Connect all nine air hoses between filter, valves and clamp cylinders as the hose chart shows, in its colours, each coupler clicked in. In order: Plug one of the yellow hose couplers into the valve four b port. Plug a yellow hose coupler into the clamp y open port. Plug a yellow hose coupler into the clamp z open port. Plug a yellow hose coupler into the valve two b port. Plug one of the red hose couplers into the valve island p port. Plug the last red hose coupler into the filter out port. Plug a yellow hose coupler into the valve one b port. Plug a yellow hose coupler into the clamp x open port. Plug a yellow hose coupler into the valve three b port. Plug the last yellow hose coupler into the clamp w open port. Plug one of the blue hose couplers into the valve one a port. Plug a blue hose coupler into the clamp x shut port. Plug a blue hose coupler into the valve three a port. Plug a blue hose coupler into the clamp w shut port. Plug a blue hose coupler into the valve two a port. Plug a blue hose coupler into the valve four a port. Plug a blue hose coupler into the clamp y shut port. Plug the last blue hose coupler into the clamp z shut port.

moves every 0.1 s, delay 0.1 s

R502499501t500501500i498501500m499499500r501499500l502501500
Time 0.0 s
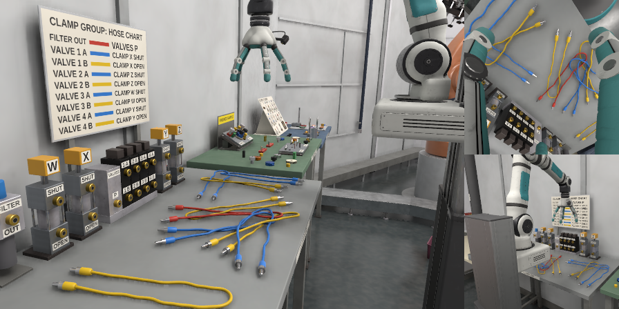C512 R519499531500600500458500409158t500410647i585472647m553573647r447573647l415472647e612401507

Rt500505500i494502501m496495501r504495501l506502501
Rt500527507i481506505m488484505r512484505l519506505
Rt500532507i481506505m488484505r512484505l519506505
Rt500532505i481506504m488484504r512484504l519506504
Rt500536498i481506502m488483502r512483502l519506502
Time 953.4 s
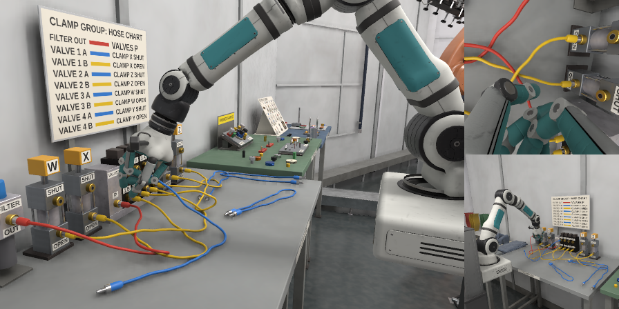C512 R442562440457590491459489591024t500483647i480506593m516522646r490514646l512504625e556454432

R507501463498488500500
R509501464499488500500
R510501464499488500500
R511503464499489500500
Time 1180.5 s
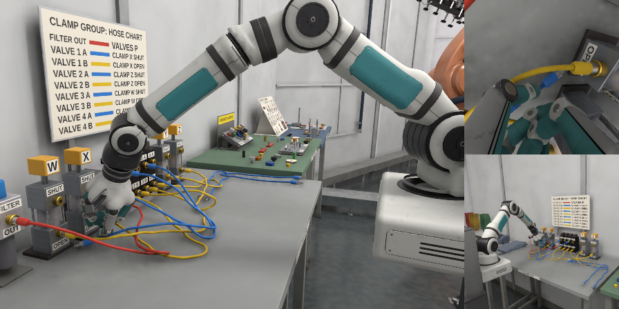C512 R423584440463590522456462582023t500484647i480506593m516522647r491513646l512504624e533474425

R499502501
R499504501
R499504501
R499504501
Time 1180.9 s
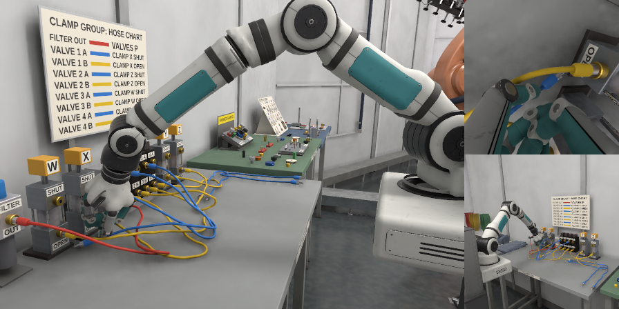C512 R422585440463590522456462582023t500484647i480506593m516522647r491513646l512504624e533475425

R499505501
R499505501
R499504502
R499504502
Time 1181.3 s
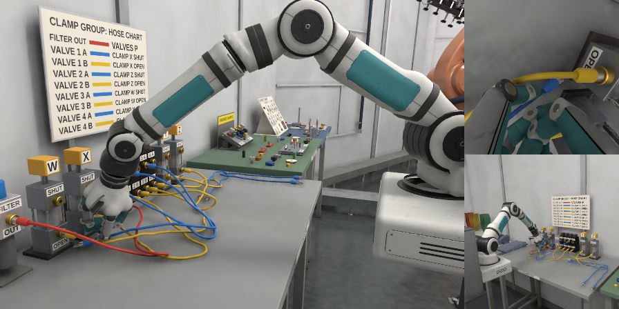C512 R421588440463590522456462582023t500484647i480506593m516522647r491513646l512504624e531478425

R499504501
R499504500
R499503500
R500501501
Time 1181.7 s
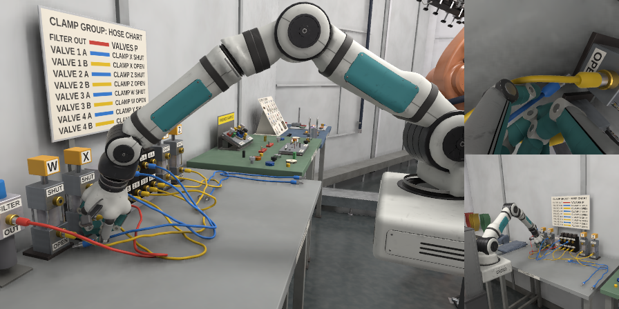C512 R420590440463590522456463582023t500484647i480506593m516522647r491513646l512504624e530479425

hold
hold
hold
Rt500508499r505493499
hold
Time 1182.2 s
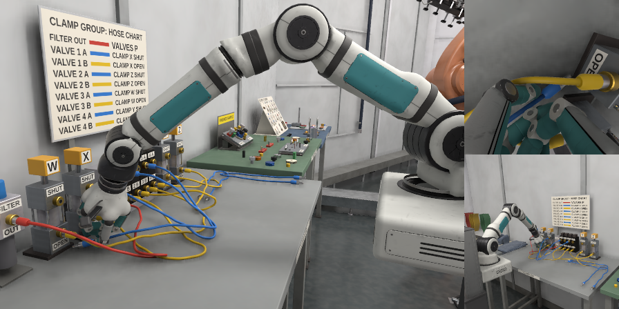C512 R420591441463590522456463582021t500486647i480506593m516522647r491512647l512504624e530480426

Rt500506500r505493499
Rt500502500
hold
hold
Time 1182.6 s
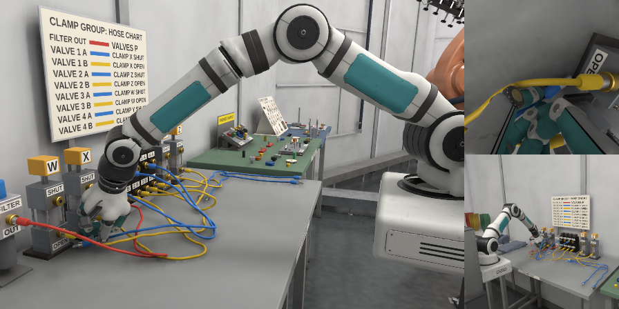C512 R420591441463590522456462582015t500490648i480506593m516522647r494507647l512504624e530480426

hold
Rt500504498
Rt500505497
hold
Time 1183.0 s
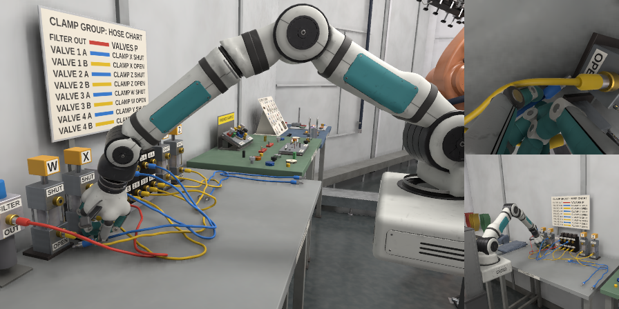C512 R420591441463590522456462582015t500490648i480506593m516522647r494507647l512504624e530480426

hold
R502498500
R503497500
R504495500
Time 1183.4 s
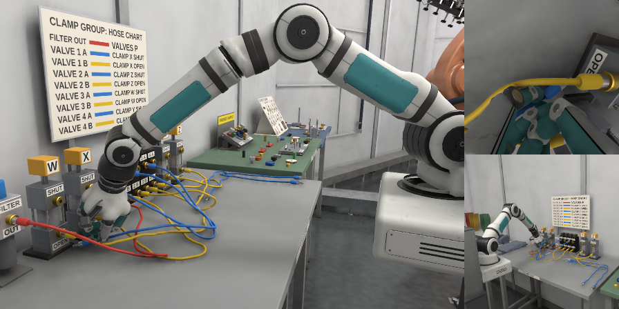C512 R420590440463590522456462582014t500490647i480506593m516522647r495508647l512504624e530479425

R505494500
R505495499
R505495499
R505493500
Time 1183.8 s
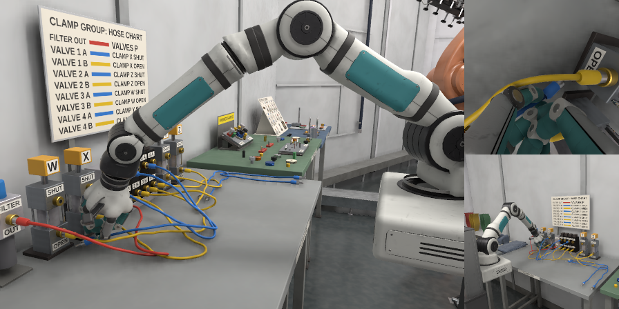C512 R422588440463590522456462582014t500490647i480506593m516522647r495508647l512504624e531477425

R507492500
R508492499
R507492499
R506493500
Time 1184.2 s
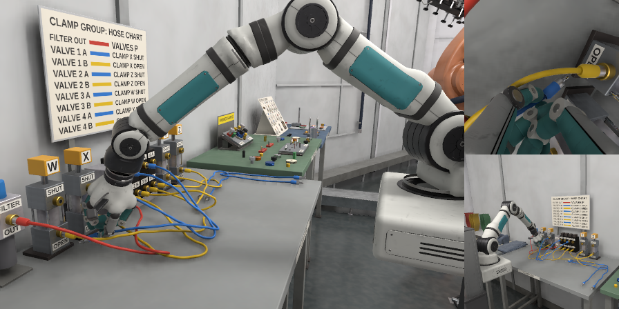C512 R424585440463590522456462582014t500490647i480506593m516522647r495508647l512504624e534474425

R505495500
R504497501
hold
hold
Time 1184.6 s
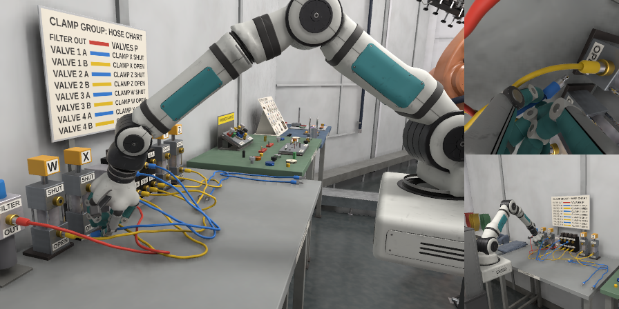C512 R425585440463590522456462582014t500490647i480506593m516522647r495508647l512504624e535472425

hold
hold
R501496499499501500500
R502493498499502500500
R503489496498503501500
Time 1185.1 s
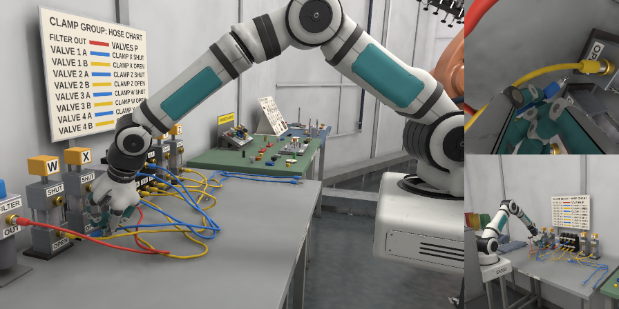C512 R425584439463590522457463582014t500490647i480506593m516522647r495508647l512504624e535472425

R504486495498504502500
R505484494497505501500
R504484493497506501500
R502486494497506502500
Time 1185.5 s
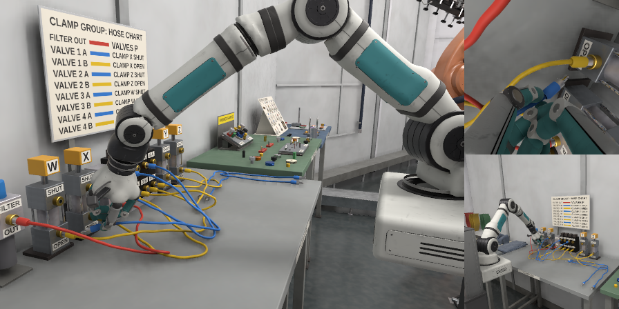C512 R427578437463591521464465586014t500490647i480506593m516522647r495508647l512504624e538469424

R502488494497507502500
R501489495496508501500
R500491495496508501500
R500492496496508502500
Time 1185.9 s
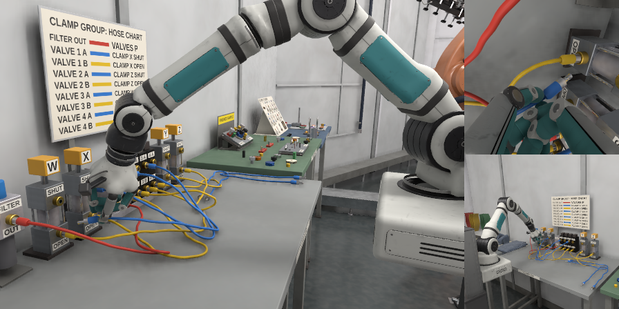C512 R427573434463591520474469592014t500490647i480506593m516522647r495508647l512504624e539467423

R500492496496508502500
R500491496496508502500
R500491495496508502500
R500492495496508502500
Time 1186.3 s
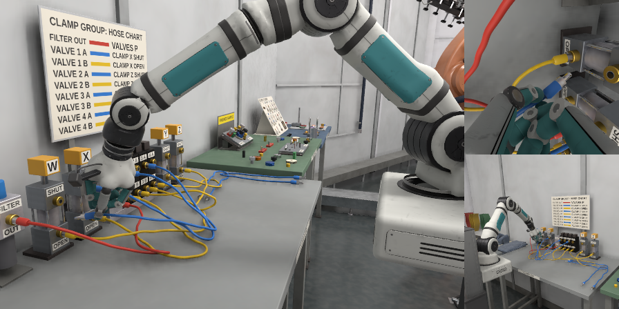C512 R426570432463591519487474596014t500490647i480506593m516522647r495508647l512504624e540466422

R500492495496508502500
R499492496496508502500
R498493496496508502500
R498494497496509502500
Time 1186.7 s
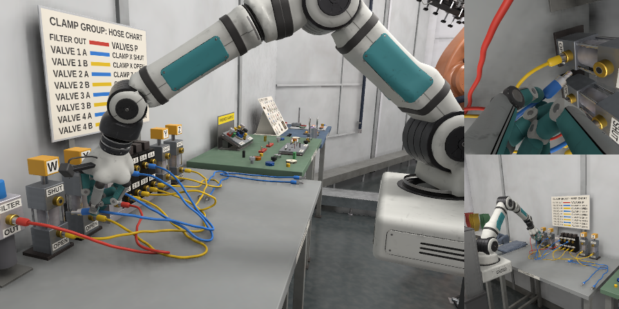C512 R425567430463591518500480598014t500490647i480506593m516522647r495508647l512504624e541466422

R498495497497509501500
R498495497497508501500
R498495497497508501500
R499495498497506501500
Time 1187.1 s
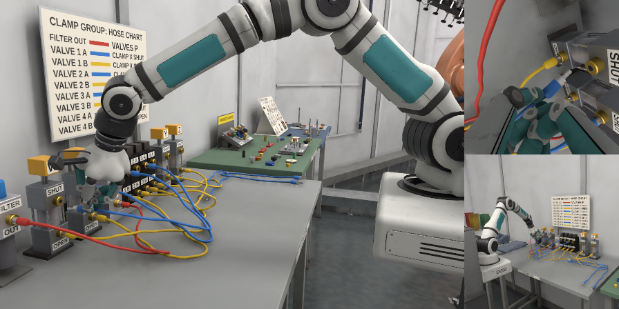C512 R424566428463591519513485598014t500490647i480506593m516522647r495508647l512504624e540467421

R500497498498504501500
hold
hold
hold
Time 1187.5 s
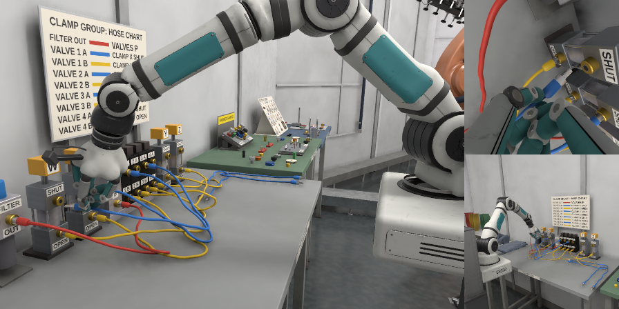C512 R423565427464591519518487598015t500490647i480506593m516522647r495508647l512504624e540467421

hold
R501498501500502500500
R499497501500504501500
R498497501500506501500
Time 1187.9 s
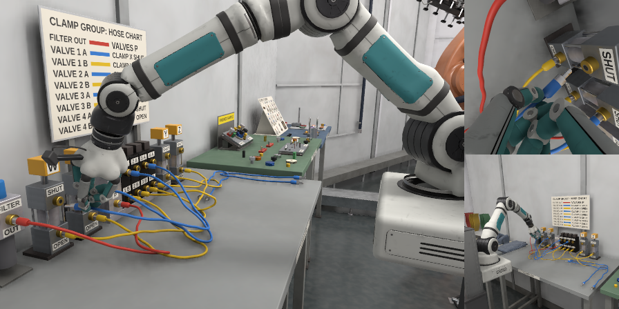C512 R423565427464591519520487597015t500490647i480506593m516522647r495508647l512504624e539467421

R498497501500507501500
R498497501500507501500
R497497501500506501500
R498497501500505501500
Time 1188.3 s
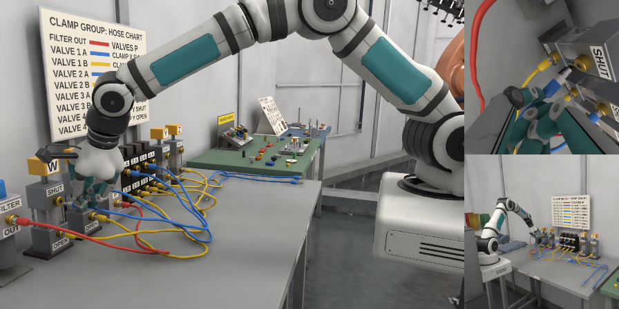C512 R421564428465591523530488595015t500490647i480506593m516522647r495509647l512504624e538469420

R499498501500505500500
R500498501
hold
hold
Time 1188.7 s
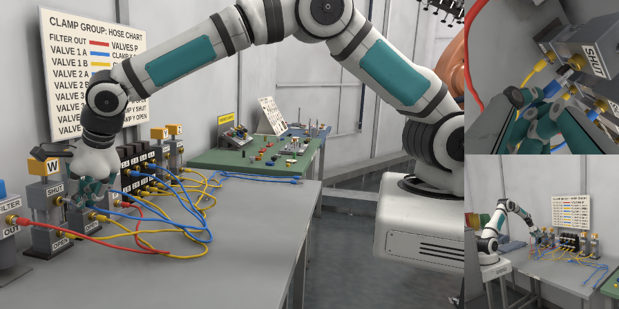C512 R420564428466591525535488593015t500490647i480506593m516522647r495509647l512504624e537470420

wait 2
R501499500
R500500501
R500501501
R500501501
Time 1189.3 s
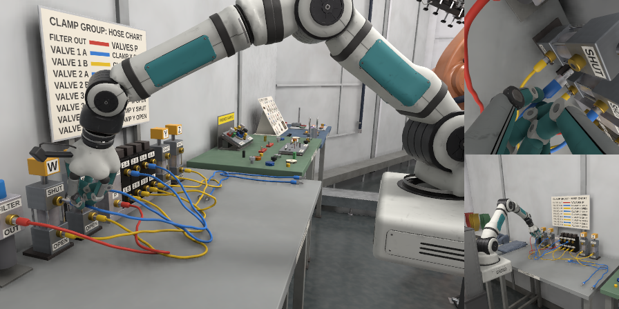C512 R420564428466591525535488593015t500490647i480506593m516522647r495509647l512504624e537471420

R500500501
R500500501
hold
hold
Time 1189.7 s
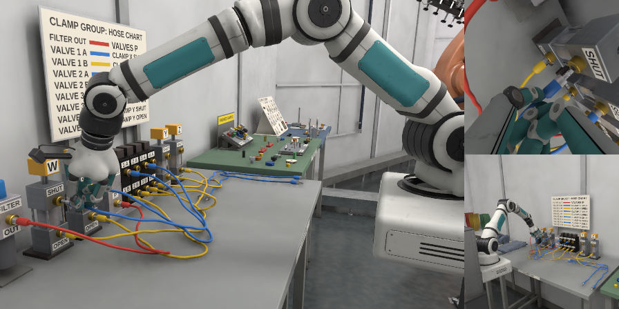C512 R419565428466591525535488593015t500490647i480506593m516522647r495509647l512504624e536471420

hold
R501499500
hold
R500500500
R500499501
R500499501
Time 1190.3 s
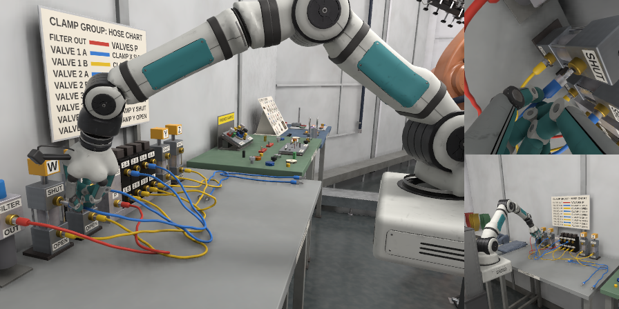C512 R419565428466591525535488593015t500490647i480506593m516522647r495509647l512504624e536471420

R499498501
R499499501
R499499502
hold
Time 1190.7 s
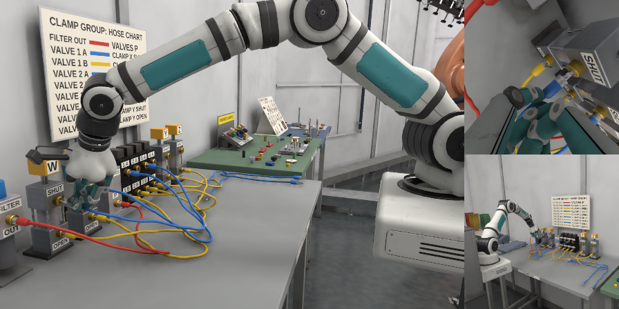C512 R418565429466591525535488593015t500491647i480506593m516522647r495509647l512504624e535473420

R500498501
Rt500508494
Rt500509494
Rt500510493
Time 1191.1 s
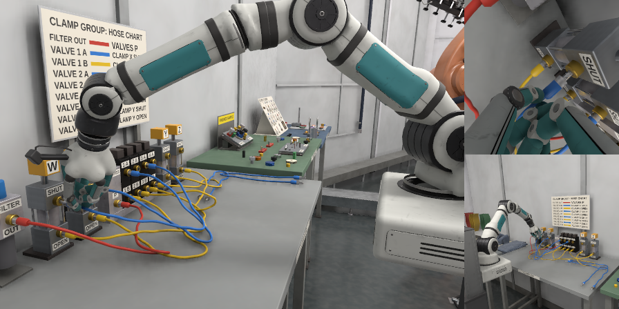C512 R418565429466591525535488593014t500492646i480506593m516522647r494509648l512504624e535473420

Rt500510492
Rt500511492
R501498501500498501500t500510492
R501497500500496501500t500506494
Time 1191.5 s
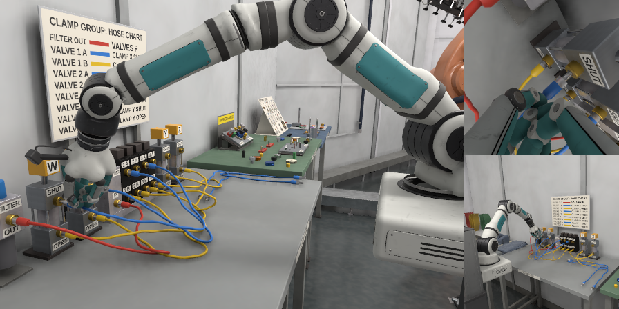C512 R417565429465591524534488593009t500500640i480506593m516522647r494510648l512504624e535472420

R501496500500494500500t500501498
R501496500500494500500t500499500
R501497500500494500500t500499501
R501497500500494500500t500499501
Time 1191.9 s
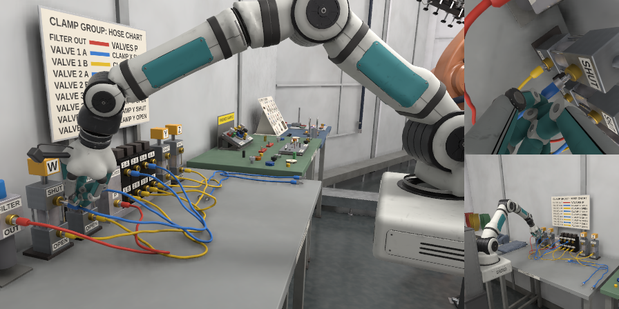C512 R417564429463591521525488596010t500498640i480506593m516522647r495509648l512504624e536471421

R501497501500494500500
R501497501500494500500t500500501
R500497500500495500500t500500501
R499497501500496500500
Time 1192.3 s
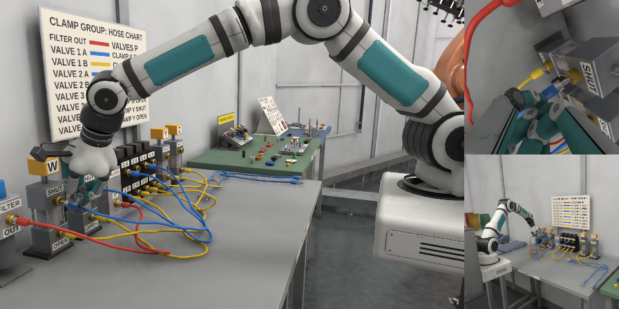C512 R417563428462591518517487598010t500498641i480506593m516522647r494508647l512504624e536470421

Rt500499501
R500499501
hold
Rt500499501
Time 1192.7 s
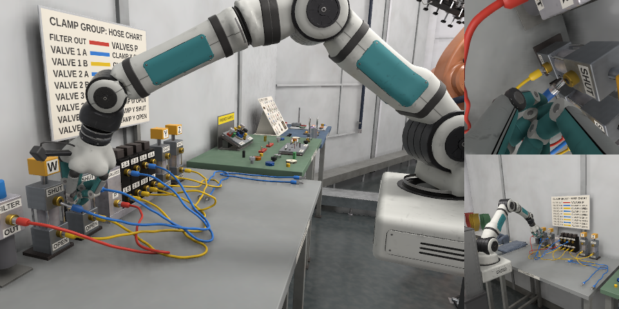C512 R416563429462591518515487598010t500498641i480506593m516522647r494508647l512504624e536471422

hold
Rt500499502
Rt500498502
hold
Rt500489502r495506501
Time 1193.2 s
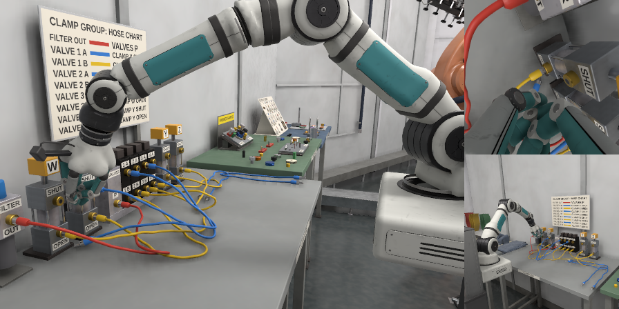C512 R416563429462591518515487598010t500497643i480506593m516522647r494508647l512504624e536471422

hold
Rr496505500
Rt500498500r499502499
hold
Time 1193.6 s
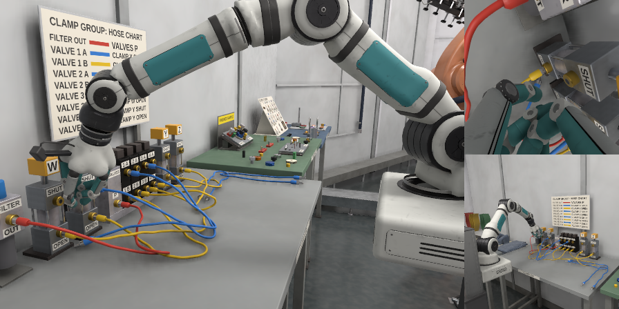C512 R416563429462591518515487598021t500487644i480506593m516522647r491513647l512504624e536471422

hold
Rt500499501
Rt500498502
Rt500497502
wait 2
R502499501501498500500
R503500502501496499500
R505501504502493498500
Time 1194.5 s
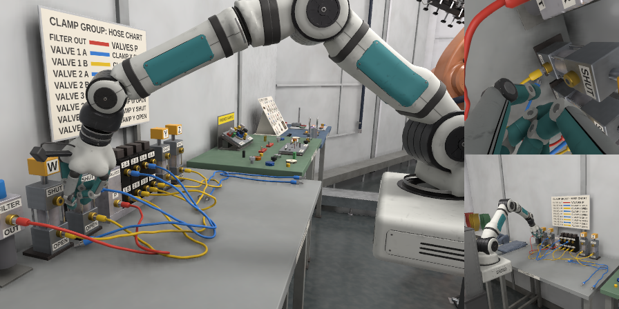C512 R416564429462591517512486598023t500484646i480506593m516522647r491513647l512504624e536471422

R507502505504491498500
R507503505504491498500
R507503505504491497500
R507503505504490497500
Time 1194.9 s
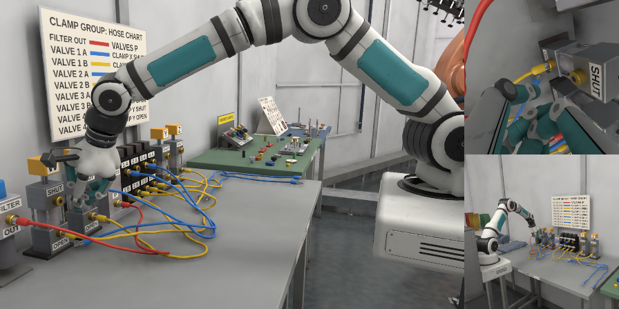C512 R419565431463591517498480598023t500484646i480506593m516522647r491513647l512504624e537470422

R506503505504490498500
R506503506504491497500
R507505506504491497500
R506508505504491497500
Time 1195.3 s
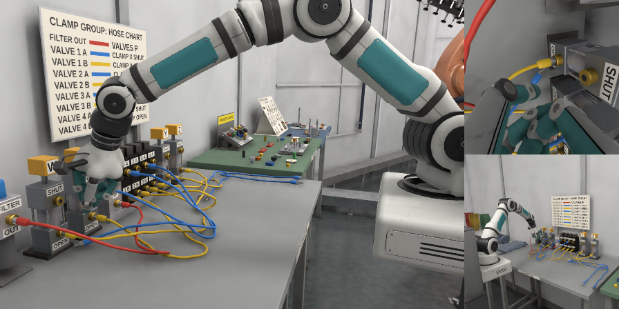C512 R421568433464592518482475595023t500484646i480506593m516522647r491513647l512504624e538469423

R505509505505491497500
R505510506505491497500
R505510506505491497500
R505510506506492497500
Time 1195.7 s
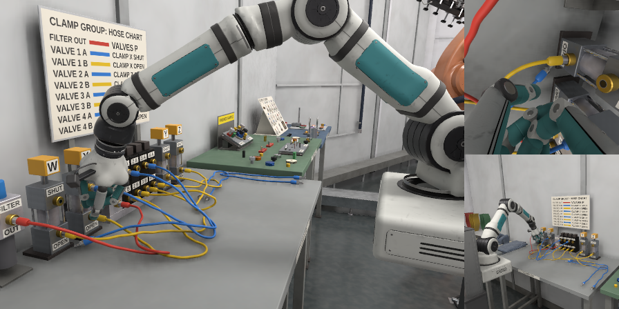C512 R423572435466592520468469589023t500484646i480506593m516522647r491513647l512504624e536470424

R505510505505492497500
R504510505504492497500
R502510505504494498500
R500510504503496499500
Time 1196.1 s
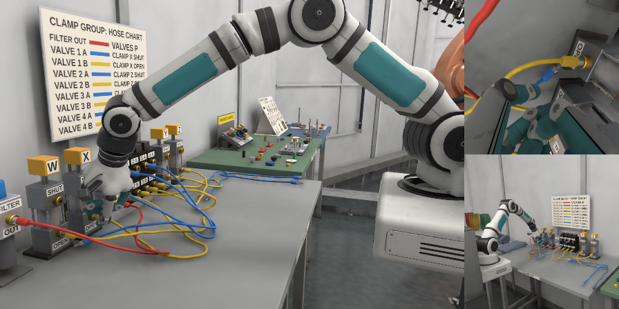C512 R424577437468592522458465584023t500484646i480506593m516522647r491513647l512504624e535472424

R498510504
R498510504
R498510503
R498507502
